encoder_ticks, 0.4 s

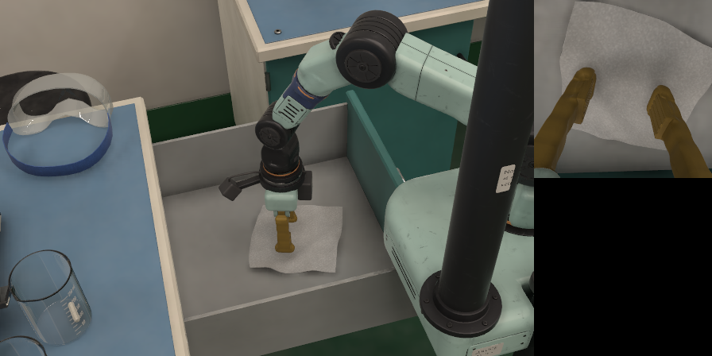R joints -52 61 87 1 32 -20, 265 268 39, -1 1 -100, 95 -32 -1, 49. Torso joints 580. Camera -449 408 889, 70 -11 -71, -23 -97 -7
1454,2737,3042,2061,2413,1822,49,580

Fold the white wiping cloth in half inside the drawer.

1490,2725,3093,2062,2374,1784,44,580
